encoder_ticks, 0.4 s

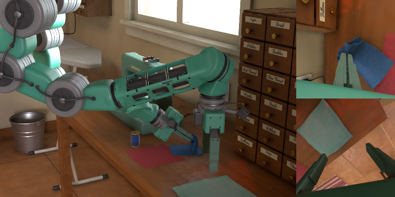R joints 9 -22 77 54 126 139 118, 456 -307 170, 0 0 -100, 0 -100 0, 104. L joints -28 -29 20 98 124 57 128, 466 120 45, 80 12 -58, -58 -9 -81, 2. Torso joints 397. Base. Camera 266 -1377 659, 3 96 -29, 100 -3 0
2148,1794,2927,2659,3487,3634,3387,104,1726,1720,2271,3164,3460,2696,3510,2,397,0,0,2048

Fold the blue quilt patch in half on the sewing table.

2148,1795,2927,2658,3487,3634,3387,104,1800,1813,2324,3081,3610,2840,3261,0,397,0,0,2048
